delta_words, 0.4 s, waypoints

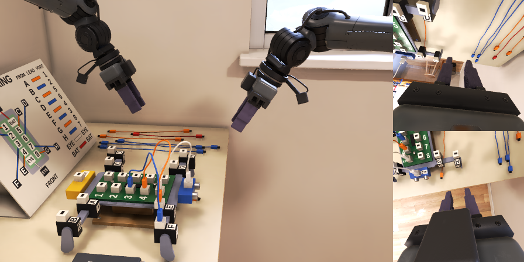R 101 331 849, -50 86 6, 12 0 99, 29. L -160 330 972, 49 87 -6, 12 0 99, 29. Base. Camera 504, 0 38 92, 100 0 0

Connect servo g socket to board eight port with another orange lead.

R left 6 down 35 away 49 open 1 L left 90 down 40 near 73 tipaway 3 cw 7 tipleft 15 B500500500
